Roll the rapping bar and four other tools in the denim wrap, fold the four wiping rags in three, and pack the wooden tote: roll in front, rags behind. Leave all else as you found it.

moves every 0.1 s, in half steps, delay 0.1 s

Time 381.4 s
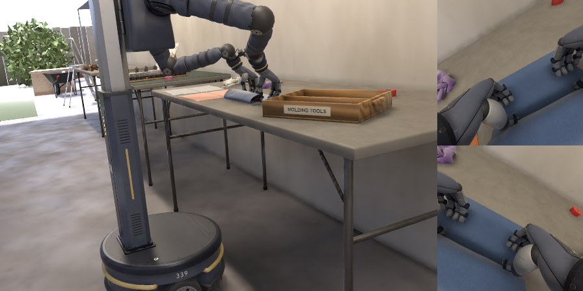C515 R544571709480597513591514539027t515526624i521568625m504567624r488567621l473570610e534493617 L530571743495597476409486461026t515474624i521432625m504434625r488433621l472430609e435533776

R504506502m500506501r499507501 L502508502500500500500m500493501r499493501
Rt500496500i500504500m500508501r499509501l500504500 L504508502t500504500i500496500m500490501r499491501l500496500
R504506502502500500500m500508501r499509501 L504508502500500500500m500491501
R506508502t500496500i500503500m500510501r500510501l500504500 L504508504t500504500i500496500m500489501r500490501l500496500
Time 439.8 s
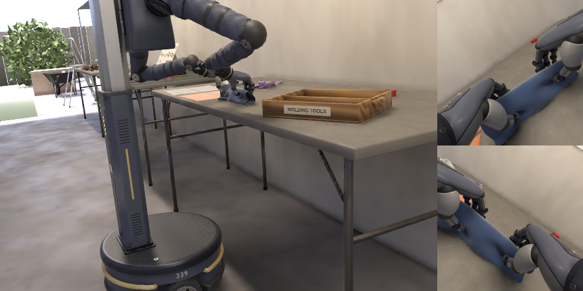C515 R519565702517594530579469553020t515533624i520569625m504567625r488566621l472564609e525504605 L507566731532594491407530480029t516473624i521428625m504430625r487432621l472434609e399539773

R508504503493500517500 L508504503493500517500
R508506501493500519500 L508504503493500517500
R508506501491500519500 L508504503493500519500
R508508501491500517500e513478509 L510504503493500519500
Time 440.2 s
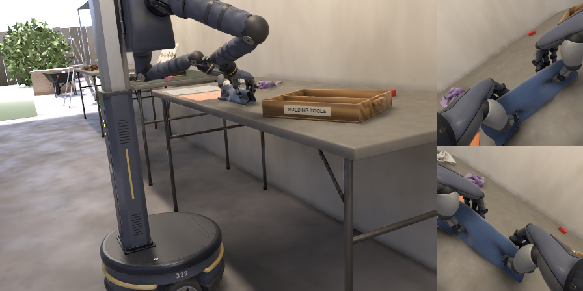C515 R520565702505597525582482554020t516533624i520569625m504567625r488566621l472564609e527501605 L508567731521597486404517478029t517473624i521428625m504430625r487432621l472434609e405538775

R510508503493500517500e513478511 L510504503493500517500
R508510503493500517500 L508502503495500514500
R508510501493500515500 L508502501495502514500
R506510500495500510500 L506502502497502510500
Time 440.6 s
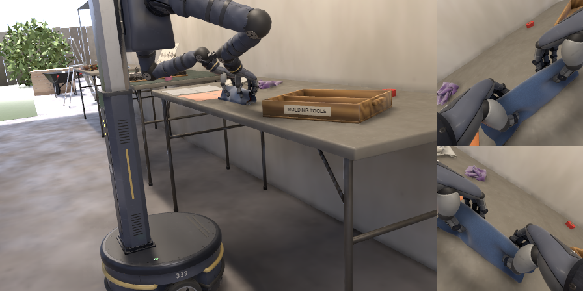C515 R521566703494598520584494554020t516533624i520569625m504567625r488566621l472564609e530496607 L509567732509598482403505478029t517473624i521428625m504430625r487432621l472434609e412538776

R504510500497500508500 L504500502496500506500
L502500500
L502500500500500502500
hold
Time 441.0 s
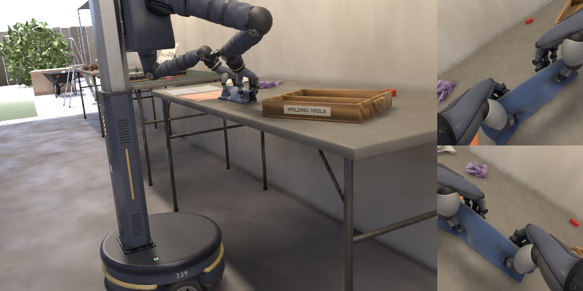C515 R521566703489598518584499555020t516533624i520569625m504567625r488566621l472564609e531494607 L509567732505598479403500478029t516474624i521428625m504430625r487432621l472434609e414537776

hold
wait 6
Rt499501499m500498499r500501500l500501500
R500512498t499495500i501499500m500501500r500504500l500506500 L502502500
Rt499491501i501501500m500503500r500505500l500509500 Lt499490498i500508499m500503499r501500500l500498500
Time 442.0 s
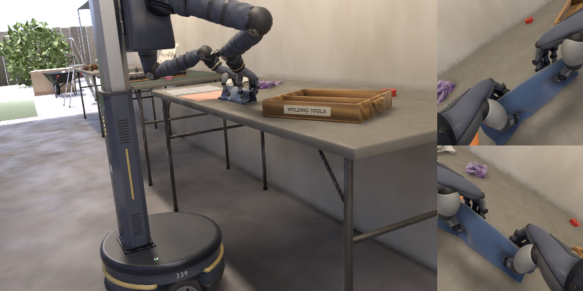C515 R521566703489598518584499555021t516532624i520569625m504567625r488566621l472564609e531494607 L509567732504598480402500478029t516474624i521428625m504430625r487432621l472434609e415537776

R498510498t499492501i500502500m500504500 Lt499498500i500504500m500501500r500498500l500496500
Rt500494501 Lt499503500i500501500m500499500r500497500l500494500
Rt500494500i500503500m500503500r500503500l500504500 Lt499506500i500498500m500496500r500494500l500492500
Rt500494500i500503500m500503500r500503500 Lt499506500i500498500m500495500
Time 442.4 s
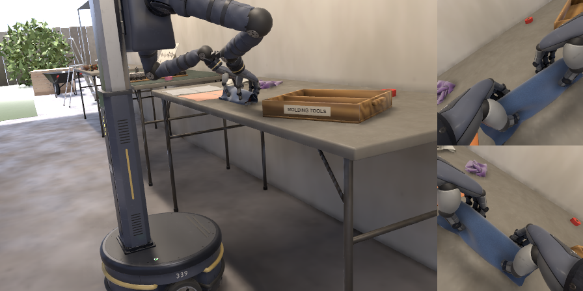C515 R521567703489598518584500555033t515523625i521571625m504571625r488571621l472573609e530495607 L510567732504598480402499478031t516475624i521428626m504430626r487431621l472430609e415537776

Ri500503500 Lt499505500i500498500m500497500
Rt500499500i500501500
R500500500t500499500i500503500m500503500r500504500l500503500 Lt500503500i500497500m500498500r500497500l500497500
Lt500501500
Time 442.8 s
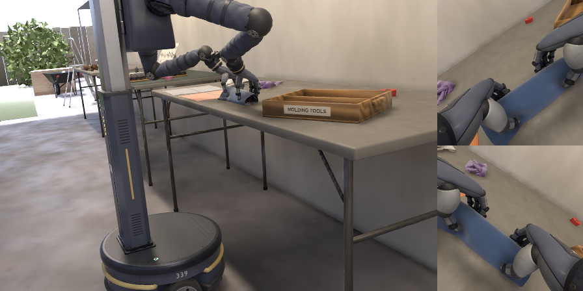C515 R521567703489598518584500554042t515518625i521575625m504574625r488574621l472576609e530495607 L510568732504598480402499478041t515482624i521426626m504426626r488426621l472424609e415537776

hold
Ri500499500
Rt500497500i500502500m500503500r500503500l500504500 Lt500503500i500497500m500497500r500497500l500497500
R500502500
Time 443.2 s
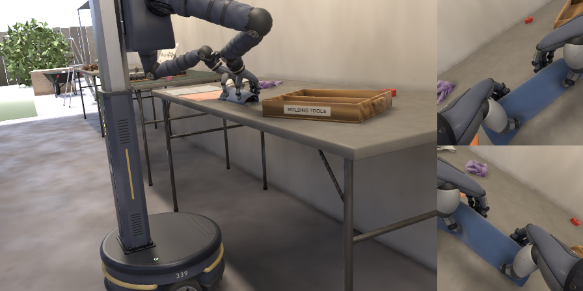C515 R521567703489598518584500554045t515517625i521577625m504576625r488577621l472578609e530495607 L510568732504598480402499478044t515483624i521423626m504424626r488423621l472421609e415537776

Li500498500
hold
Rt500497500i500503500m500503500r500503500l500503500 Lt500503500i500497500m500496500r500497500l500497500
hold
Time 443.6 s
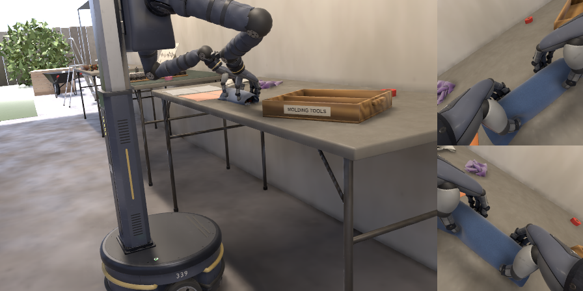C515 R521568703489598518584500554049t515515625i521579625m504579625r488580621l472582609e530495607 L510568732504598480402499478050t515486624i521420626m504421626r488421621l472419610e415537776

hold
hold
Rt500496500i500503500m500504500r500503500l500503500 Lt500504500i500497500m500497500r500496500l501497500
Rl501502500
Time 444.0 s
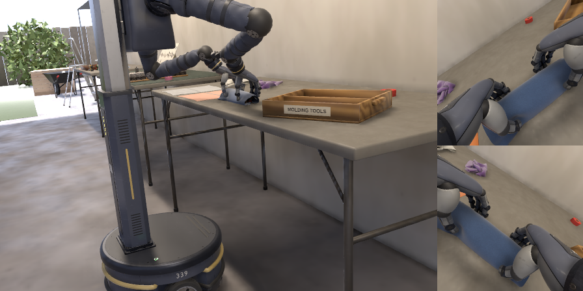C515 R521568703489598518584500555055t515512625i521582625m504582625r488582621l472585609e530495607 L510568732504598480402499478055t515488624i521417626m504418626r488418621l472416609e415537776

Rl501502500 L500498498e502496506
R500498500 Lt500501500
Rt500497500i500503500m500503500r500503500 L500498500t500503500i500497500m500497500r500497500l500498500
R500498500l500501500 L500498500
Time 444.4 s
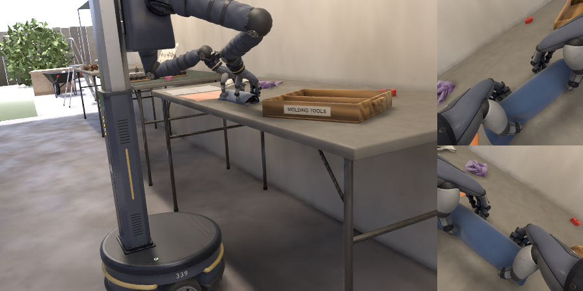C515 R521568703489598518584500555061t515509625i521585626m504585625r488585621l473588609e530495607 L510567732504598480402499478062t515492624i521415626m504415626r487414621l473413609e415537777

R502496500t500496500i500504500m500504500r500504500l500504499 L500496500t500504500i500497500m500496500r500496500l500497499
R502494500t500496500i500504500m500504500r500504500l500505499 L500494500t500504500i500497500m500496500r500496500l500496499
R500492500t500496500i500505500m500504500r500505500l500504498 L500492500t500504500i500496500m501496500r500496500l500496498
R498484500 L500484500t500503500
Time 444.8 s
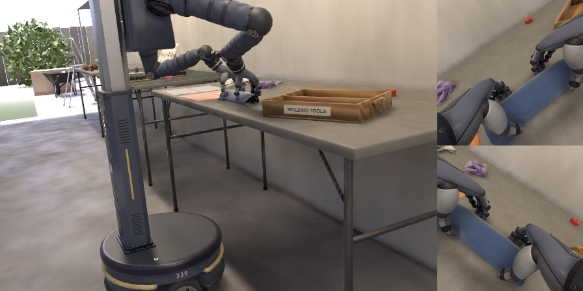C515 R522567703489598518584499554070t515505625i521589626m503590625r488589621l473592608e530495607 L510567732504598480402499478070t515495624i521411626m503411626r487410621l473409609e416537777

R498474500 L498474500m500498500
R498462500 L500462500l499497499
R500452500 L502454500
R500448500e510468497 L502450500
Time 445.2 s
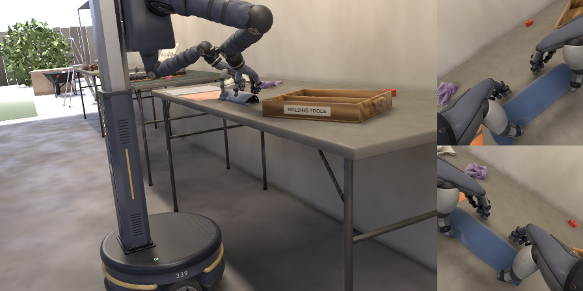C515 R521562703489598518584499555075t514502625i521592626m503592625r488593621l473590609e531492607 L510561732504598480402499478075t515498624i521408626m504408626r487408621l473410609e417536778

R500448498e510466499 L500448500
R500450500 L500448500
R500454500 L498454500500500500500
R498464500 L500464500
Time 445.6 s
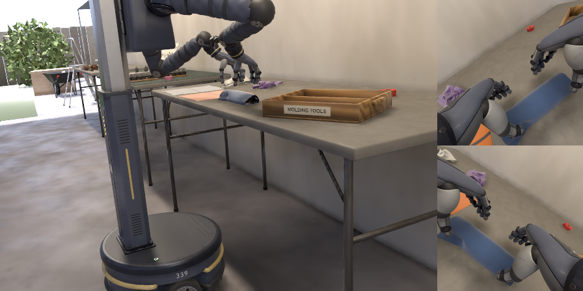C515 R521550703489598518584499554075t514502625i521592626m503592625r488593621l473590609e533486606 L510551732504598480402500478076t515498624i521408626m504408626r487407621l473407608e422535779

R500478500 L500478500
R500490500 L500490500
hold
hold
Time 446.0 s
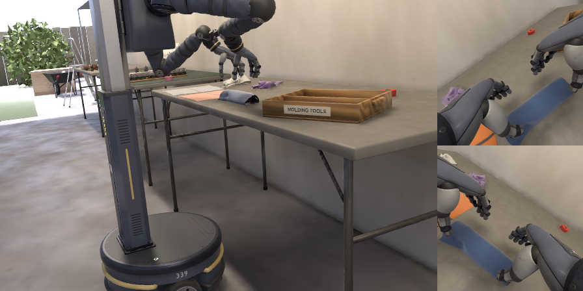C515 R521545703489598518584500554075t514502625i521592626m503592625r488593621l473590609e533483605 L510545732504598480403500478076t515498624i521408626m504408626r487407621l473407608e425535779

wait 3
R502502500
hold
R500500500
hold
hold
B500500501
B500500506
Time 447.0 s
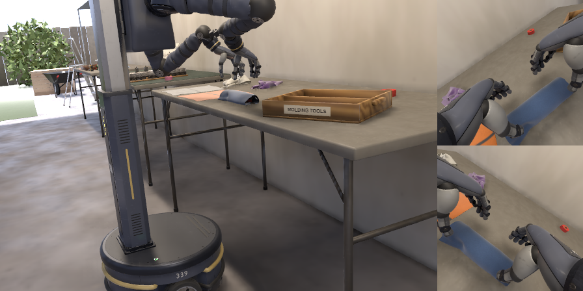C515 R521545703489598518584500554075t514502625i521592626m503592625r488593621l473590609e533483605 L510545732504598480402500478076t515498624i521408626m504408626r487407621l473407608e425535779

B500500512
B500500520
B500500526
B500500532
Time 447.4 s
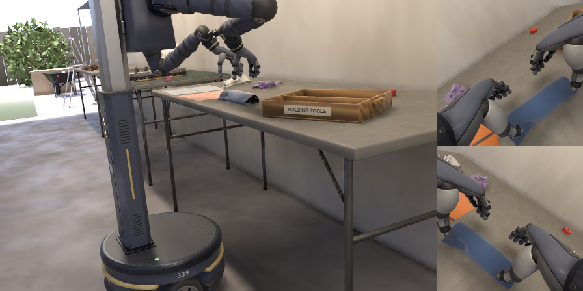C515 R521545706488598518582499557075t514502625i521592626m503592625r488593621l473590609e535483609 L508545735505598480403500475076t515498624i521408626m504408626r487407621l473407608e422535779

B500500538
R500500502 B500500544
L498500502 B500500549
R498500502 B500500554
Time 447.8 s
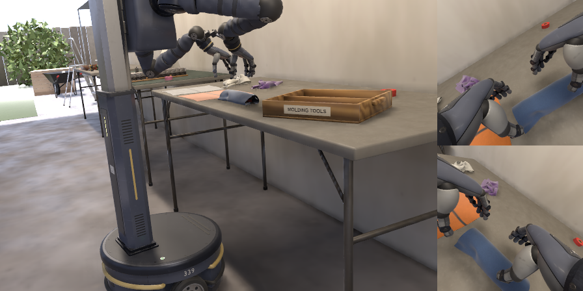C515 R517545717486598516575499566075t514502625i521592626m503592625r488593621l473590609e542483622 L501545744507598481407500464076t515498624i521408626m504408626r487407621l473407608e411535779

B500500560
B500500565
B500500569
B500500572
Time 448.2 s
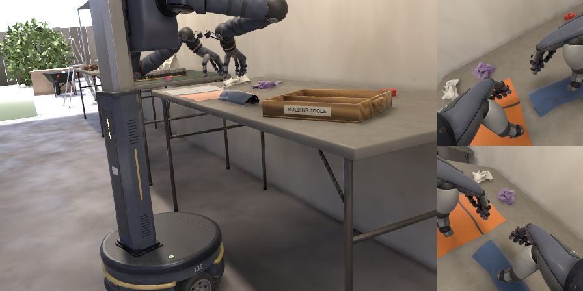C515 R508545734484598514563500578075t514502625i521592626m503592625r488593621l473590609e550484645 L488545758510598482414500449076t515498624i521408626m504408626r487407621l473407608e393534776

B500500576
B500500579
L498498500 B500500581
B500500583
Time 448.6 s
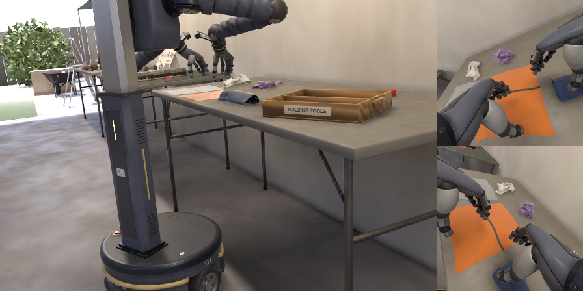C515 R493545753481598510544500590075t514502625i521592626m503592625r488593621l473590609e553484675 L468545771514598485428500431076t515498624i521408626m504408626r487407621l473407608e371534768

B500500585
B500500587
B500500588
B500500588
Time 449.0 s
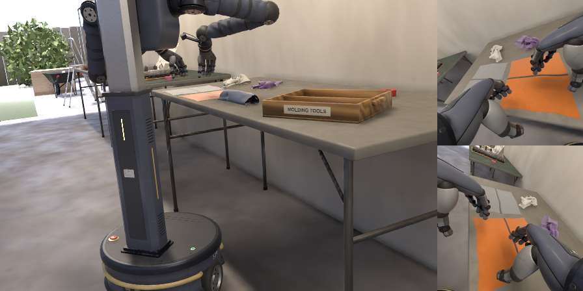C515 R472545769479598505520500598075t514502625i521592626m503592625r488593621l473590609e549484709 L443545781517598489447500415076t515498624i521408626m504408626r487407621l473407608e350534754

B500500587
B500500586
B500500584
B500500583
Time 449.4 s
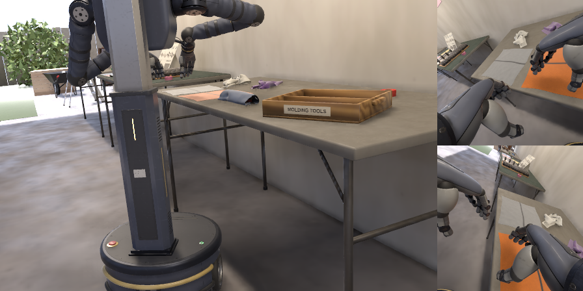C515 R446545780479598499495500600075t514502625i521592626m503592625r488593621l473590609e537484741 L415545784520598494471500404076t515498624i521408626m504408626r487407621l473407608e332534734

B500500581
B500500578
B500500574
B500500570
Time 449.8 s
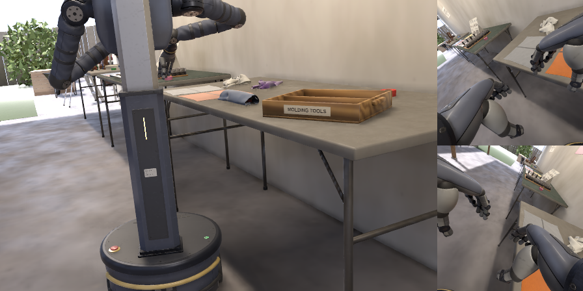C515 R421545783480598494471500596075t514502625i521592626m503592625r488593621l473590609e518484768 L389545780521598498494500400076t515498624i521408626m504408626r487407621l473407608e321534712

B500500566
L502500500 B500500562
B500500557
B500500551
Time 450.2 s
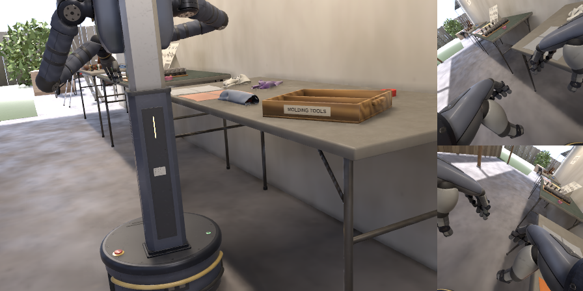C515 R399545782481598490452500588075t514502625i521592626m503592625r488593621l473590609e498484786 L370545772521598503514500401076t515498624i521408626m504408626r487407621l473407608e316534692

B500500546
B500500540
B500500535
B500500528
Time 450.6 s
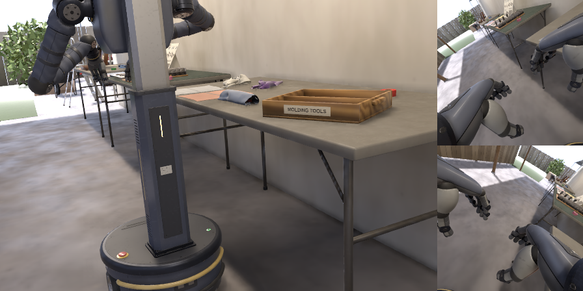C515 R385545778483598488441500580075t514502625i521592626m503592625r488593621l473590609e481484796 L357545764520598505528500404076t515498624i521408626m504408626r487407621l473407608e315534677

R502500500 B500500522
L502500502 B500500515
B500500509
R502500502 B502500503
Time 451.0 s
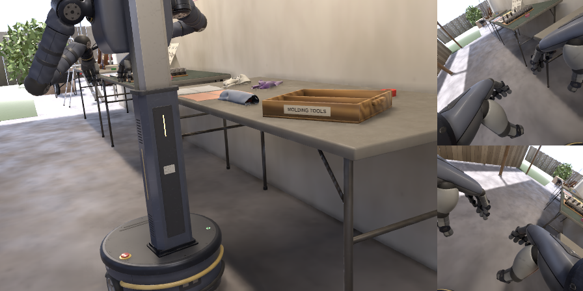C515 R378545776484598487435500576075t514502625i521592626m503592625r488593621l473590609e473484800 L351545760520598507534500406076t515498624i521408626m504408626r487407621l473407608e315535670

B509500500
B520500499
B532500499
B542500499
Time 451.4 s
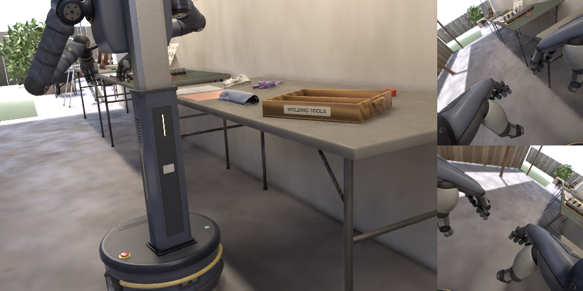C515 R376545778483598487435499576075t514502625i521592626m503592625r488593621l473590609e471484804 L349545762519598507535500406076t515498624i521408626m504408626r487407621l473407608e313535673

B551500500
B559500500
B564500499
B566500499
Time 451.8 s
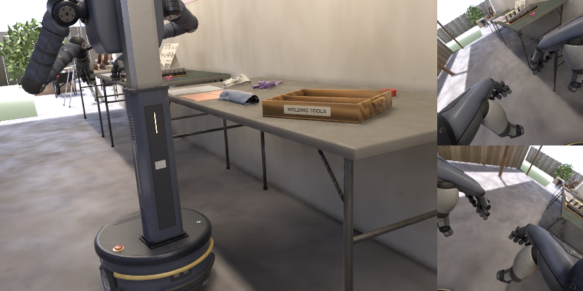C515 R365545796484598487435499576075t514502625i521592626m503592625r488593621l473590609e460484821 L338545781519598507535500406076t515498624i521408626m504408626r487407621l473407608e302535691

B567500500
B565500500
B560500500
B553500500
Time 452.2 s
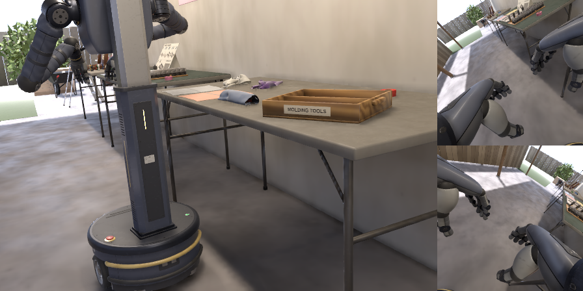C515 R350545821484598487435500576075t514502625i521592626m503592625r488593621l473590609e445484845 L322545805520598507535500406076t515498624i521408626m504408626r487407621l473407608e287535715

B545500500
B536500499
B524500499
B512500500
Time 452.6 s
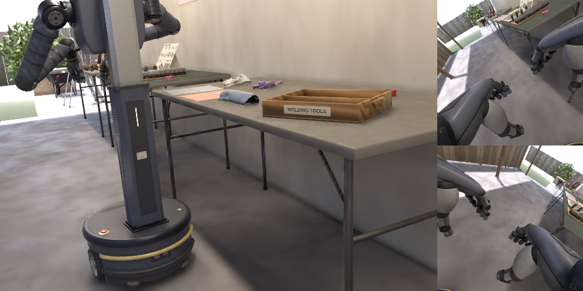C515 R339546838484598486435500576075t514502625i521592626m503592625r488593621l473590609e435484862 L312545822520598507535499406076t515498624i521408626m504408626r487407621l473407608e277535732

B503500498
R504496494 B500500493
B499500486
B499500479
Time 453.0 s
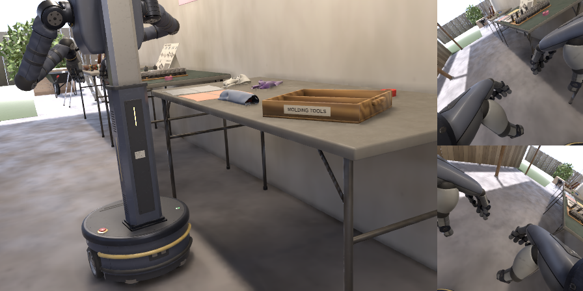C515 R339545840484598487436499576075t514502625i521592626m503592625r488593621l473590609e434484864 L311545825520598507534500406076t515498624i521408626m504408626r487407621l473407608e275535735

B500500472
R502500500 L502500500 B500500466
B500500460
B500500454
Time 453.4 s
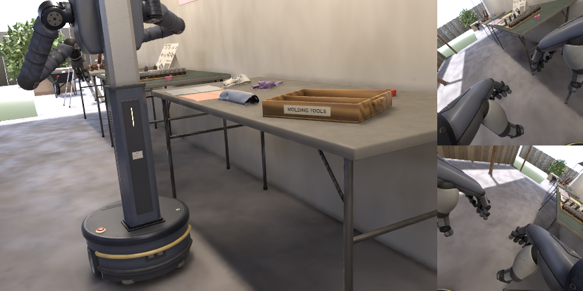C515 R346545843483598488442500581075t514502625i521592626m503592625r488593621l473590609e443484859 L318545830520598505527500404076t515498624i521408626m504408626r487407621l473407608e275535743

L502500500 B500500449
L502500502 B500500443
B500500438
R502500500 B500500434
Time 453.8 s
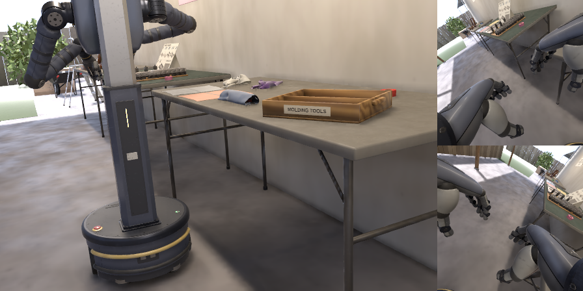C515 R362545846481598491454500589075t514502625i521592626m503592625r488593621l473590609e460484848 L332545838521598502512500401076t515498624i521408626m504408626r487407621l473407608e277535758

B500500430
B500500426
B500500422
B500500419
